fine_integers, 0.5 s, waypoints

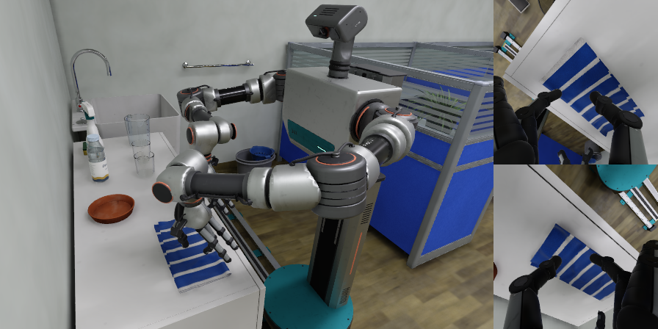R 512 -21 91, 5 2 -100, -68 73 -2, 44, tips 0 -32 145, 23 100 131, 0 30 147, -23 103 129. L 586 161 92, -5 -2 -100, 68 -73 -2, 43, tips 0 31 145, 23 -103 129, 0 -30 147, -23 -102 129. Base. Camera 769 778 663, -41 -79 -46, -90 44 5
51153,-2093,9145,-11325,28757,-48,4401,0,-3169,14514,2303,10045,13114,0,3002,14667,-2303,10256,12902,58565,16149,9173,-29175,-11528,880,4348,0,3135,14506,2303,-10259,12893,0,-2983,14685,-2303,-10237,12937,0,0,0

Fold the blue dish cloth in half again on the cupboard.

51595,3620,10221,-3099,30352,-40,4448,0,-3246,14478,2303,10320,12849,0,3091,14654,-2303,10271,12924,61968,9931,10197,-31213,-3090,1467,4366,0,3127,14514,2303,-10234,12879,0,-3068,14672,-2303,-10265,12911,1,0,0
